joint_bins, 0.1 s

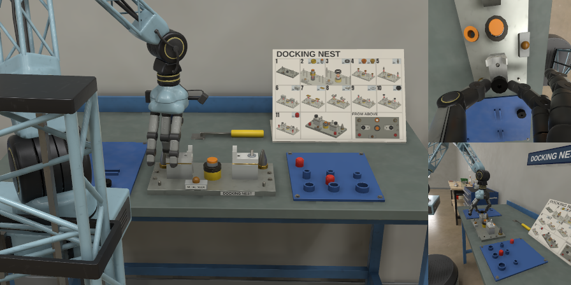R joints -35 29 -61 128 37 44 132, 530 -135 101, 0 -1 -100, -100 6 0, 31, tips 0 -29 176, 30 96 176, 0 25 178, -30 98 176. Torso joints 479. Base. Camera -911 -462 750, 91 13 -40, 14 -99 -1

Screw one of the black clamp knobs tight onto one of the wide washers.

128 128 128 128 128 128 128 59 128 125 128 128 128 128 128 131 129 128 128 128 128 128 128 128
